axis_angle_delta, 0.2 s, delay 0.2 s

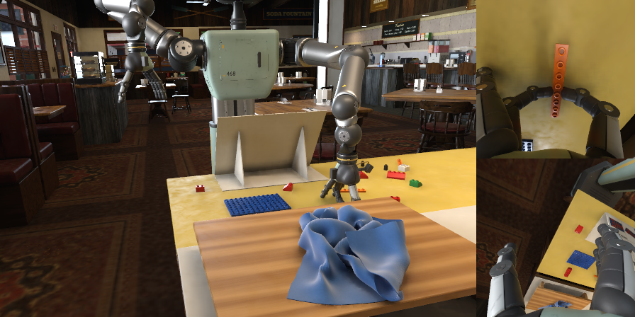R 279 -403 349, 0 0 -100, -49 87 0, 126, tips 0 -75 145, 23 74 147, 0 74 147, -23 74 147. L 621 190 3, -1 0 -100, 100 6 -1, 10, tips 0 17 129, 23 -97 134, 0 -11 130, -23 -97 134. Base. Camera 1552 -350 450, -94 21 -26, 22 97 -3

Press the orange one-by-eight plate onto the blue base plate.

right position: 0.0 0.0 0.0
left position: 0.1 0.1 1.1; rotation: 0.01 -1.00 0.01 0.2; gripper: 0.0; thumb: 0.0 -0.5 -0.2; index: 0.0 0.9 0.6; middle: 0.0 0.7 -0.3; ring: 0.0 1.0 0.7
base: 0.0 0.0 0.0
